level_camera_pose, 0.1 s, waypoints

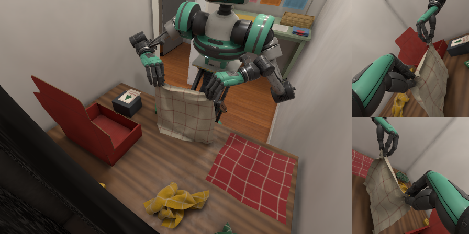R -50 429 644, 23 88 -42, 46 -48 -75, 0, tips 14 40 124, 22 52 126, 4 52 126, -13 47 122, -28 49 109. L 151 429 572, -47 88 -9, 87 48 15, 0, tips 14 -39 125, 22 -51 126, 4 -50 127, -12 -47 122, -28 -49 109. Base. Camera 694, 3 70 71, 100 -4 0
R487607411523588458546452425000t500500500i500500500m500500500r500500500l500500500 L538607393453588491587548515000t500500500i500500500m500500500r500500500l500500500 B500500500

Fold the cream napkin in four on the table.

R489602417527585456546448428000t502511496i499493497m500498499r500501500l500501500 L539602396448585492584553511000t502486496i499509497m500504498 B500499500
